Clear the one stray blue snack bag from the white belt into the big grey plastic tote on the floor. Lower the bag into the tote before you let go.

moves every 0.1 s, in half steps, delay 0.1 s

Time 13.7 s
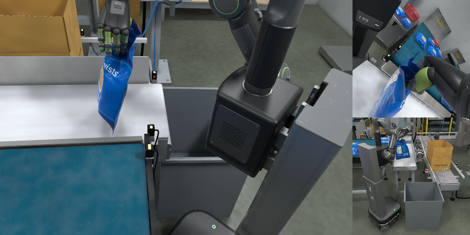C544 R470613427490599496505496400009t515527614i524552610m507553615r489576611l472580598e538568423

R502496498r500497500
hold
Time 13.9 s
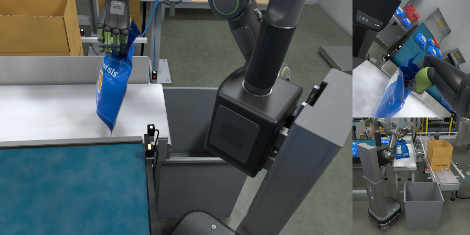C544 R470613427490599496505496400009t515527614i524551610m507553615r489574611l472580598e538568423

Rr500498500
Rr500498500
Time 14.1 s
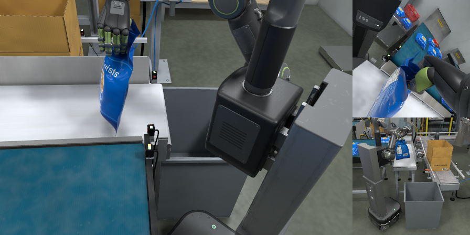C544 R470613427490599496505496400009t514527614i524551610m507553615r489572611l472580598e538568423

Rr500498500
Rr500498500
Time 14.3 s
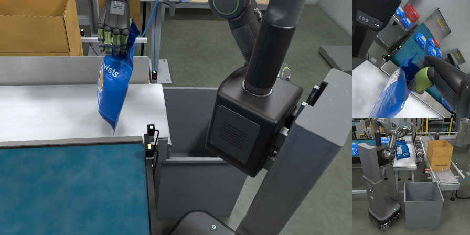C544 R470613427490599496505496400009t514527614i524551609m507553615r489571611l472580598e538568423

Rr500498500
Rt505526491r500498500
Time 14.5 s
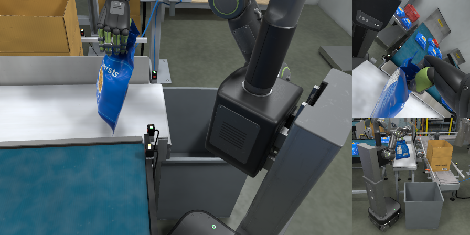C544 R470613427490599496505496400009t514527613i524551609m507553615r489570611l472580598e538568423

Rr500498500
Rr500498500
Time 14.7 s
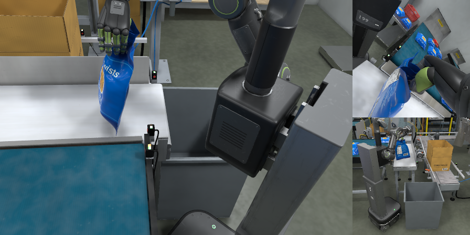C544 R470613427490599496505496400009t514527613i524551609m507553615r489569611l472580598e538568423

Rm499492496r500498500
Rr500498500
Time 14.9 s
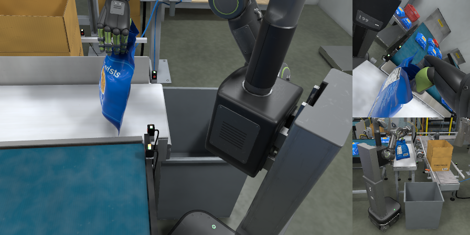C544 R470613427490599496505496400009t513527613i524551609m508553615r489568611l472580598e538568423

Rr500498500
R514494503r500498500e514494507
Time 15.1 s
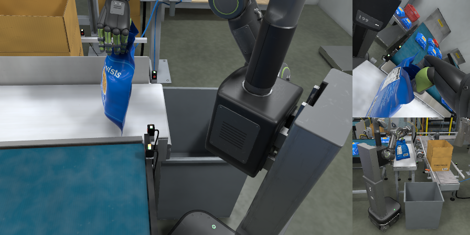C544 R470613428490599496505496400009t513527613i524551609m508553615r489566611l472580598e538568423

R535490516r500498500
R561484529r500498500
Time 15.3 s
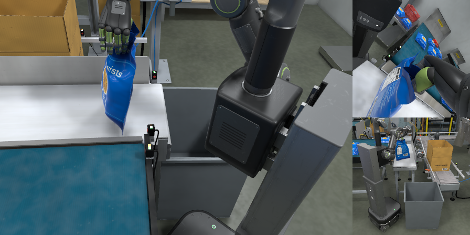C544 R473613429490599496505496400009t513527613i524551609m508552615r489565611l472580598e541566424

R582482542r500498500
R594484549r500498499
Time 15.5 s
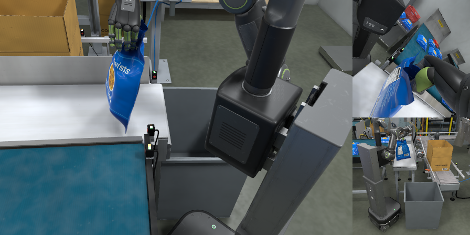C544 R483611435489599496505496400009t513527614i523550609m508552615r489564611l472580598e546563424

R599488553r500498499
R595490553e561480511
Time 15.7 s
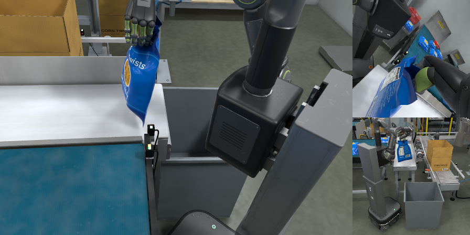C544 R492610439489599496505496400009t513527614i523550609m508552615r489563610l472580598e553560424

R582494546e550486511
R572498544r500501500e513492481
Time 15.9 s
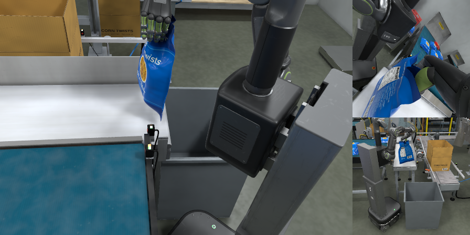C544 R501610445489599495505496400009t513527613i523550609m508553615r489563610l472580598e559559426

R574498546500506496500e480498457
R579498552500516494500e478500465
